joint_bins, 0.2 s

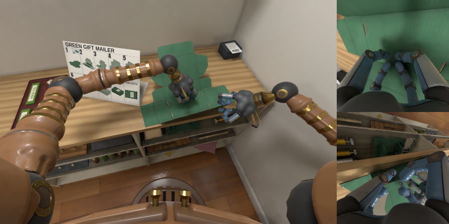R joints 90 66 -102 123 88 -62 -40, 544 -273 49, 21 60 -77, 27 72 64, 14, tips 0 0 179, 34 0 132, 0 34 132, -35 0 132. L joints 28 67 -92 102 66 -69 47, 653 -101 27, 13 -39 -91, -87 40 -29, 26, tips 0 22 178, 24 0 179, 0 -24 179, -23 1 178. Torso joints 325. Base. Head 1 57. Camera 103 0 706, 54 1 -84, 2 -100 0

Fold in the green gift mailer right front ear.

123 120 141 100 166 101 70 19 128 128 128 128 128 128 128 128 128 128 128 128 128 128 128 128 128 128 128 62 128 128 128 128 128 128 128 128 128 127 127 129 127 128 128 128 128 128
